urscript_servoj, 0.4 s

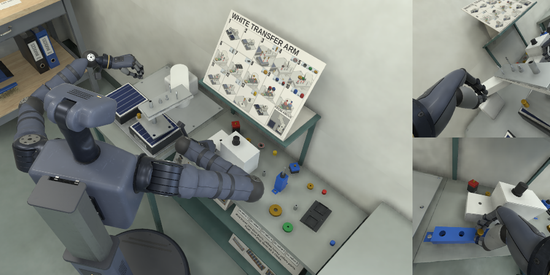R joints 33 55 -63 130 13 -100 126, 442 -256 787, 25 16 -96, 53 -85 0, 13, tips 15 31 125, 24 57 126, 6 60 125, -10 40 66, -21 39 60. L joints 67 37 -58 77 114 -49 -50, 652 83 987, 20 -48 -86, -32 79 -52, 0, tips 15 -41 124, 23 -50 125, 7 -50 125, -10 -41 61, -22 -40 55. Torso joints 639. Base. Camera -496 -497 2101, 61 15 -78, 22 -98 -2
servoj([0.5679, 0.9571, -1.0977, 2.2671, 0.2210, -1.7381, 2.1999]) # right
rq_move(221) # right
set_thumb([0.015, 0.031, 0.125]) # right
set_index([0.024, 0.057, 0.126]) # right
set_middle([0.006, 0.060, 0.125]) # right
set_ring([-0.010, 0.040, 0.066]) # right
set_little([-0.021, 0.039, 0.060]) # right
servoj([1.1752, 0.6504, -1.0209, 1.3388, 1.9951, -0.8499, -0.8672]) # left
rq_move(255) # left
set_thumb([0.015, -0.041, 0.124]) # left
set_index([0.023, -0.050, 0.125]) # left
set_middle([0.007, -0.050, 0.125]) # left
set_ring([-0.010, -0.041, 0.061]) # left
set_little([-0.022, -0.040, 0.055]) # left
set_torso([0.639])
set_base([0.000, 0.000, 0.0000])

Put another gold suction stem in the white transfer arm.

servoj([0.6127, 0.9664, -1.0833, 2.3047, 0.2742, -1.7778, 2.1819]) # right
rq_move(255) # right
set_thumb([0.017, 0.048, 0.120]) # right
set_index([0.023, 0.051, 0.123]) # right
set_middle([0.006, 0.051, 0.122]) # right
set_ring([-0.010, 0.040, 0.062]) # right
set_little([-0.020, 0.039, 0.055]) # right
servoj([1.1743, 0.6511, -1.0205, 1.3391, 1.9955, -0.8495, -0.8684]) # left
set_thumb([0.015, -0.045, 0.123]) # left
set_index([0.023, -0.048, 0.124]) # left
set_middle([0.006, -0.048, 0.124]) # left
set_ring([-0.010, -0.040, 0.061]) # left
set_little([-0.021, -0.040, 0.055]) # left
set_base([0.000, 0.000, 0.0002])
